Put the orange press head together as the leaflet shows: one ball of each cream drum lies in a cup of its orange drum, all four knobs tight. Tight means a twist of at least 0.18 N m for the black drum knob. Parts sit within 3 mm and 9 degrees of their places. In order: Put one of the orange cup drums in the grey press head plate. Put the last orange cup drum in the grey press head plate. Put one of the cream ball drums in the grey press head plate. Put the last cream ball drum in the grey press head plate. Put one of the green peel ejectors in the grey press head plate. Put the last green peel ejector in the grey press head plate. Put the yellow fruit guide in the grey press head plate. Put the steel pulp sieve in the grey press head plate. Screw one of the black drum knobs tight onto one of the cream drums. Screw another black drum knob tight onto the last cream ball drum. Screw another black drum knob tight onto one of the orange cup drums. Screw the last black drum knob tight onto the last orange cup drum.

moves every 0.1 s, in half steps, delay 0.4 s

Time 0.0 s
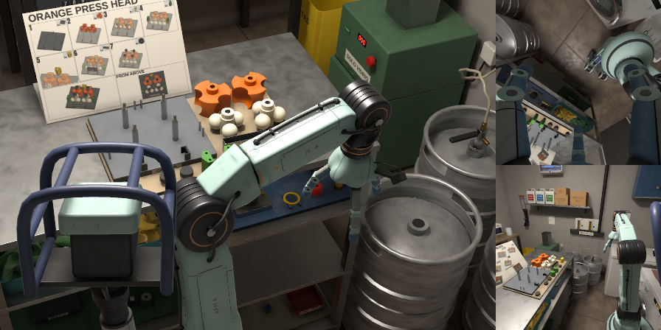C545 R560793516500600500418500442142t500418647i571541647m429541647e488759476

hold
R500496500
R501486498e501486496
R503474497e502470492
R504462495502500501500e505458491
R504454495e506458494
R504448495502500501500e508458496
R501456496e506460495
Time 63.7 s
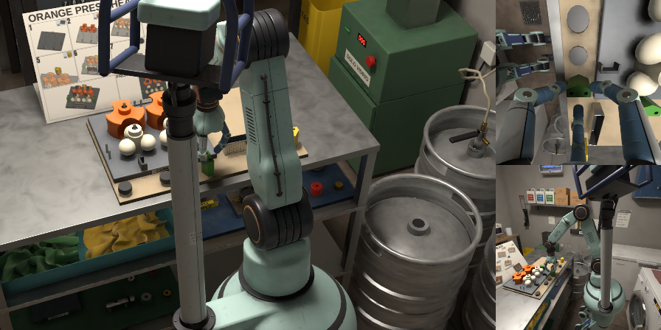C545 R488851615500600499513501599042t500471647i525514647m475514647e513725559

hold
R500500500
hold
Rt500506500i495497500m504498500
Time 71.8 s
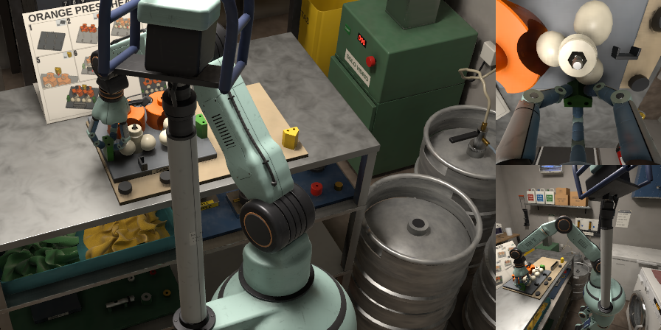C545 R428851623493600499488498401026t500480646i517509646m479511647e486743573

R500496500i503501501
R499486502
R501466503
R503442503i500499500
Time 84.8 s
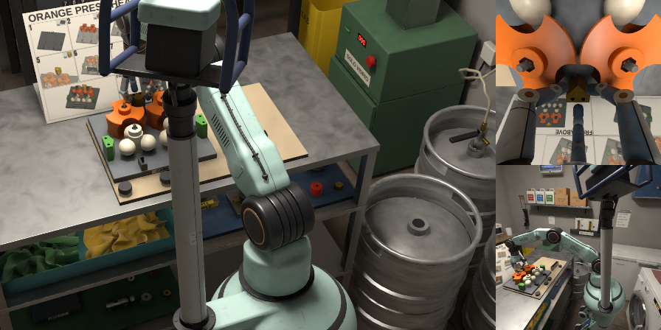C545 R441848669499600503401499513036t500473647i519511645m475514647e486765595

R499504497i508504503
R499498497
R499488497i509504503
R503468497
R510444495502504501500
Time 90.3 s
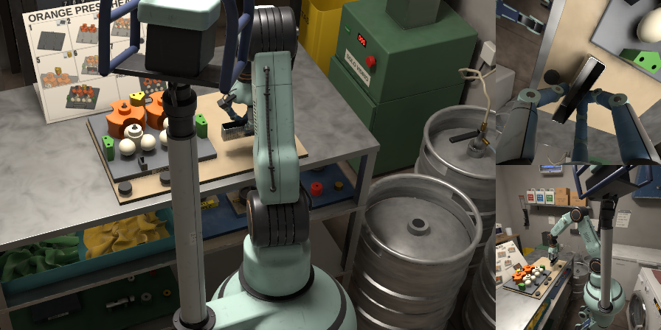C545 R512843638499600500467500594016t500476646i506510642m494510641e519730570

R421468471498498499500t500515494i498492497
R421484471498498499500t500514494m501493498
R419496470496498501500t500513495i499493498m500493499
R419502470496498501500i500493498m500494499
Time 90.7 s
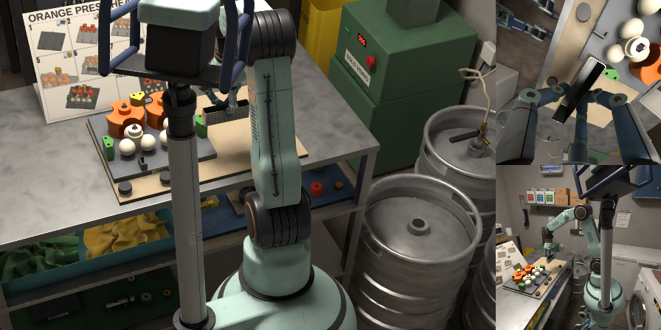C545 R498827634501600499466501594016t500476647i506510642m494510641e517725560

R419504470496498501500t500512495i500493499m499494499
R425506472497496501500
R434512477i501494499
R447524481498498499500
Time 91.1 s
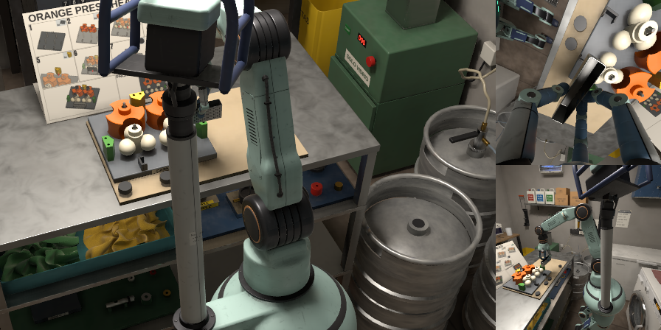C545 R480824627502600497464504593017t500476647i506511642m493511642e514725557

R467538485
R482552492i500494499
R492562499
R499562502
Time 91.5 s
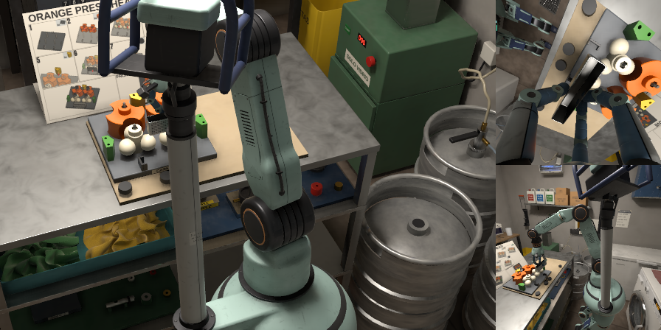C545 R465827621502600496462505592017t500476647i507511642m493511642e508726559

R501550503
R502536501
R502520501
R500506500
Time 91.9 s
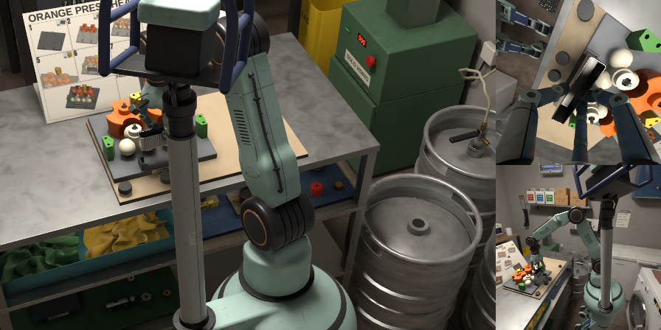C545 R461839620503600495462506592017t500476647i507511642m493511642e503729563

hold
R500500500
hold
Rm500495499
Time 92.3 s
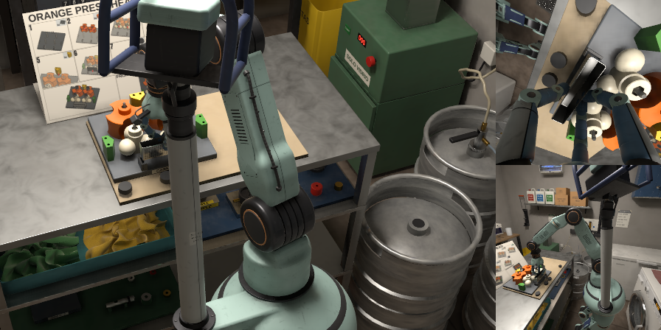C545 R461846620502600495462506592017t500476647i507511642m493511642e501732567

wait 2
R500500500497500501500
R500504500496498501500
R502506501496498501500
R500508500
R500510500
R500510500
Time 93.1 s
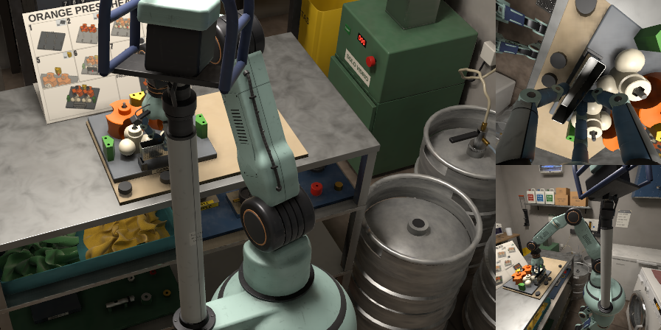C545 R461846620502600494462506592017t500476647i507511642m493511642e501732567

R499508502
R499508502
R500510500m499494499
R501510498
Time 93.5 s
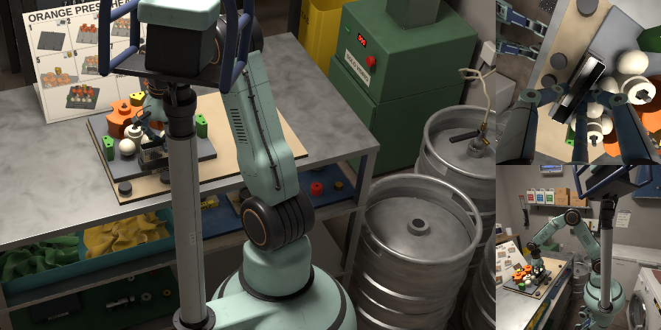C545 R461848620502600492461508592017t500476647i507511642m493511642e501733568

R500510500
R500510500
R500510500i500493498m501493498
R500500500t500513495
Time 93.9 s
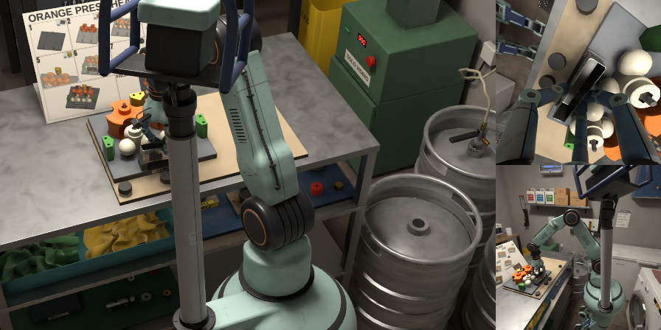C545 R461850620502600492461508592017t500476647i507511642m493511642e500734569

R500498500i499493498
hold
hold
hold
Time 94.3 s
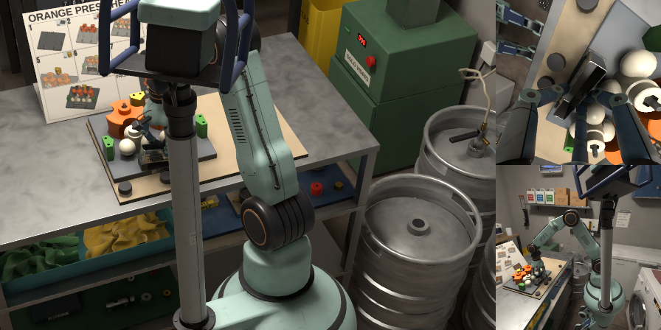C545 R461851620501600492461508592017t500476647i507511642m492511642e500734570

hold
R498490499t500514494i498492498m502493498
R498480499503500497500
R500478500504500493500
R498482499504500489500
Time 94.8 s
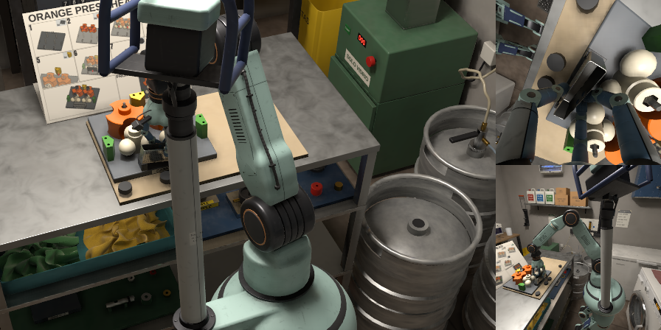C545 R461851620502600492461508592017t500476647i507511642m492511642e500734570

R497490501504500489500
R498496499502500492500
R500498500501500496500
hold
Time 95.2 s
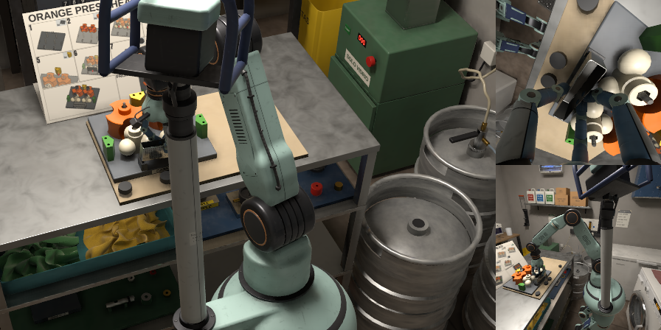C545 R461847620505600494462507592017t500476647i507511642m492511642e500733568

Rt500513495i499492498m501493499
hold
hold
R501500498501500496500t500512495i499493498m500494498
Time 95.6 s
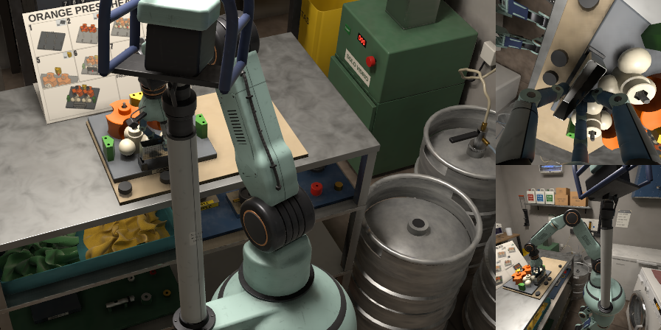C545 R461846620510599496462508592017t500476647i507511642m492511642e499733568

R499504497504500493500i500494499m500494499
R498506499504500493500i501494499m499494499
R500508500502500494500
R500510500
